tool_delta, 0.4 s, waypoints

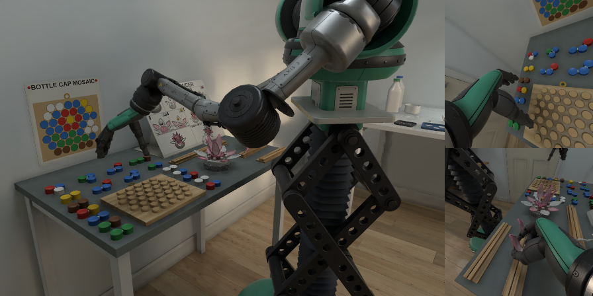R 143 415 1340, 47 81 -34, -56 -2 -83, 12, tips 14 27 124, 15 66 126, 6 43 72, -10 41 63, -21 39 57. L -270 310 868, 0 100 0, 100 0 0, 96, tips 15 12 123, 21 -106 124, 4 -106 125, -13 -107 122, -28 -104 102. Base. Camera 476, 0 32 95, 100 -1 0

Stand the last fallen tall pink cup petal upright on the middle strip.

R499501503499500503488t500503499i500497499m500500500r500500500l500500500 L500500500500500500500 B500500500
